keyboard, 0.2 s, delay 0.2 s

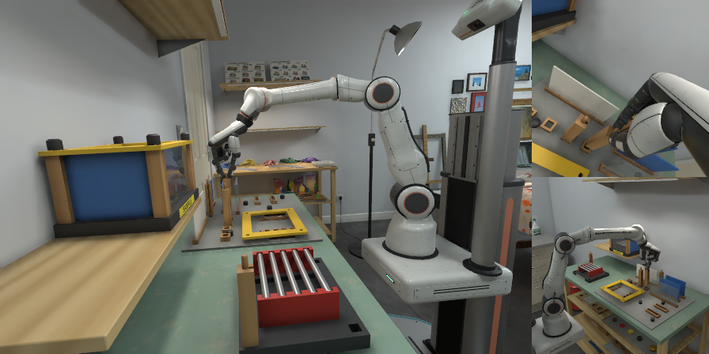R -155 151 957, 0 100 0, -100 0 -7, 0, tips 21 53 177, 23 78 178, 9 64 89, -15 60 80, -31 60 72. Base. Camera 342, -1 18 98, 100 5 0

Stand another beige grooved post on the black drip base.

> d27 r9 s2
